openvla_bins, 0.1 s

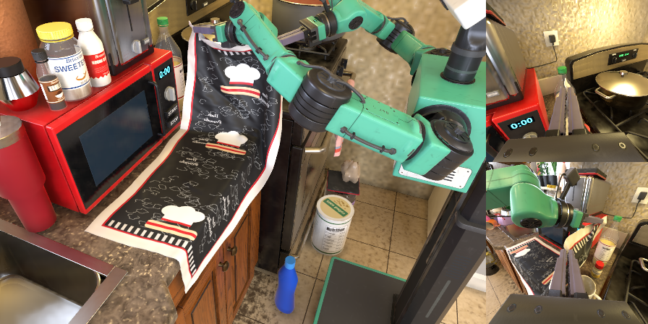R 77 -314 945, -93 36 -3, -26 -60 76, 3. L -121 -369 978, -71 -28 65, 70 -45 56, 3. Camera 622, 0 -78 -62

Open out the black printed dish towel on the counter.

126 130 121 129 127 128 18 126 129 120 128 127 127 19
